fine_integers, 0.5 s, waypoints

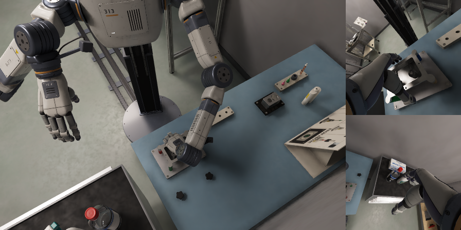R 544 -154 551, 0 0 -100, 100 0 0, 96, tips 15 -12 123, 21 106 124, 4 106 125, -13 107 122, -28 104 102. L 505 138 79, 0 3 -100, 93 37 1, 96, tips 15 21 118, 21 -115 119, 4 -115 120, -13 -116 117, -28 -113 96. Base. Camera 907 81 1156, -47 4 -88, 15 99 -4
54411,-15442,55057,-22216,-22213,2,9600,1496,-1196,12309,2111,10564,12424,395,10617,12530,-1254,10668,12163,-2814,10435,10223,50534,13765,7880,-17529,-25864,-446,9600,1543,2070,11806,2118,-11476,11903,402,-11513,12047,-1272,-11557,11654,-2811,-11261,9634,0,0,0

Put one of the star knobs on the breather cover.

54395,-15436,55068,-22216,-22213,0,9600,1493,-1192,12310,2112,10562,12425,393,10616,12531,-1256,10666,12164,-2815,10434,10224,50906,14068,12985,-16316,-26668,-472,9600,1537,2100,11839,2110,-11485,11955,405,-11518,12041,-1298,-11582,11685,-2831,-11271,9631,5,-8,4
